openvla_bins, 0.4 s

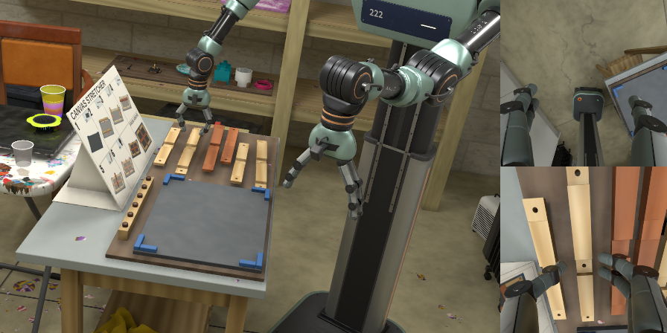R -186 -123 1995, -12 88 45, 99 15 -3, 44, tips 0 -33 145, 12 29 146, -12 29 146. L 137 55 1156, -13 88 45, -82 -35 45, 126, tips 0 75 145, 12 -74 147, -12 -74 147. Base. Camera 891, 13 -88 -45

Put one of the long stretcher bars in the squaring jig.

127 136 134 128 127 128 87 128 126 129 128 131 129 128 131 129 128 128 128 128 128 128 255 128 128 128 128 128 128 128 128 128 128 128 128
